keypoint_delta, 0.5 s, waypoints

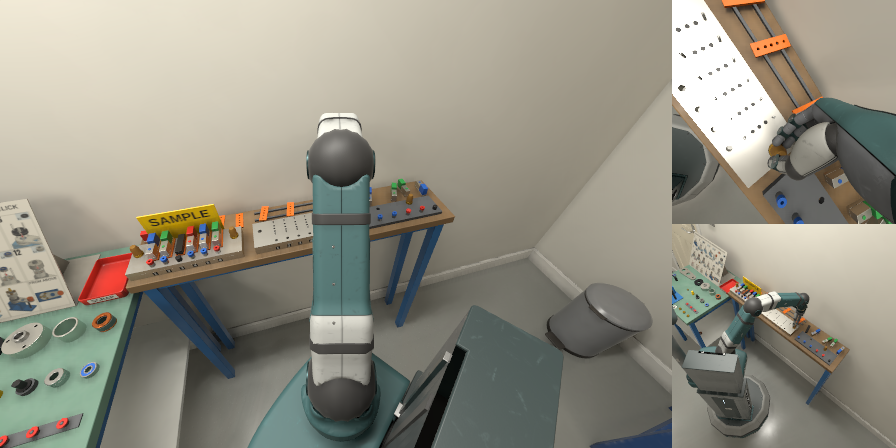R 8 540 633, 30 80 -52, -40 60 69, 18, tips 14 31 124, 24 58 123, 5 70 126. Base. Head -53 44. Camera 600, 0 69 72, 100 0 0

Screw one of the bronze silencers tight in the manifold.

R577502504335507508383490487t506534483i498488496m500480491 B500500500
